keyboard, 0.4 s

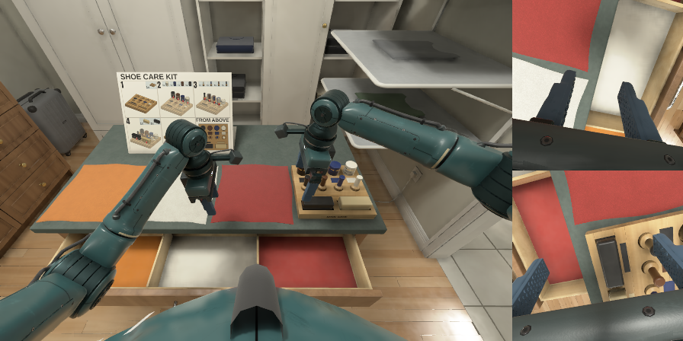R 125 433 400, -11 99 0, 0 0 100, 110. L -113 468 350, 10 99 1, 1 1 -100, 46. Base. Head 0 45. Camera 1426, 0 71 71, 100 0 0

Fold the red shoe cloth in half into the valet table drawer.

R> a7 f14 w18 x21 L> d1 f10 w35
